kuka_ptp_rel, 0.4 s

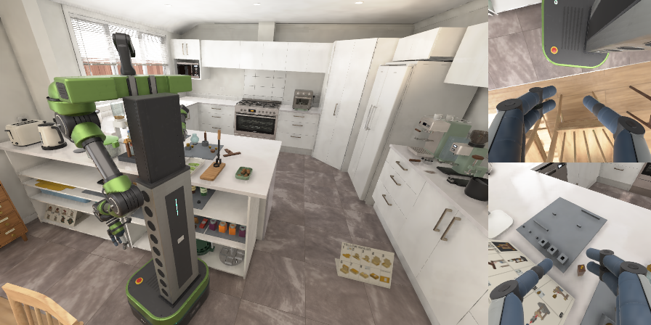R joints 52 41 76 52 -88 66, 617 -724 1136, 60 -39 -70, -54 -84 1, 50, tips 0 -34 145, 12 33 146, -12 33 147. L joints -5 -51 116 3 -105 4, 37 218 762, 0 0 -100, -100 0 0, 40, tips 0 29 145, 12 -28 146, -12 -28 146. Torso joints 688. Base. Camera -915 584 1675, 44 -78 -44, -86 -51 4

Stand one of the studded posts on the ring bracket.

R: PTP_REL {A1 2.46, A2 -0.56, A3 -8.19, A4 5.64, A5 3.20, A6 -13.59}
R: GRIP(50.1)
L: PTP_REL {A1 0.35, A2 0.01, A3 -0.03, A4 -0.22, A5 0.00, A6 -0.34}
L: GRIP(39.9)
